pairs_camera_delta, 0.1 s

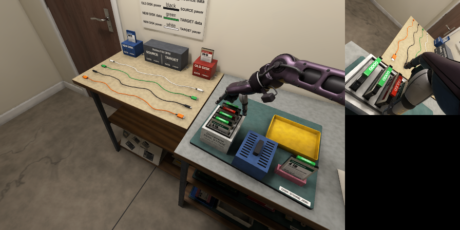R 201 -26 585, 0 70 72, -82 -41 40, 60, tips 13 -10 103, 13 89 104, 6 37 62, -8 34 56, -18 32 50. Base. Camera 552, 0 -70 -72

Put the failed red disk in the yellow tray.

position x=-1 y=+11 z=+11 grip=+1 thumb thumb_x=+0 thumb_y=+0 thumb_z=+0 index index_x=+0 index_y=+0 index_z=+0 middle middle_x=+0 middle_y=+0 middle_z=+0 ring ring_x=+0 ring_y=+0 ring_z=+0 little little_x=+0 little_y=+0 little_z=+0 | base forward=+0 left=+0 turn_left=+0.0
